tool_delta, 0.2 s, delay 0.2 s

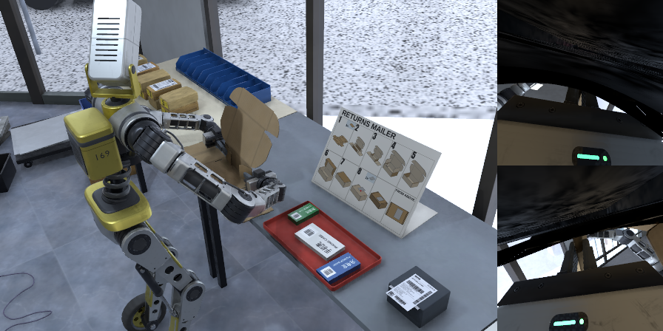R -78 1106 1551, -47 22 85, -88 -3 -48, 11. L -165 1103 1722, 46 16 -87, 88 3 47, 7. Base. Camera 1948, -4 57 82, 100 7 0

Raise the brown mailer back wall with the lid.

R499497503500496500495 L500501501499500500499 B500500500
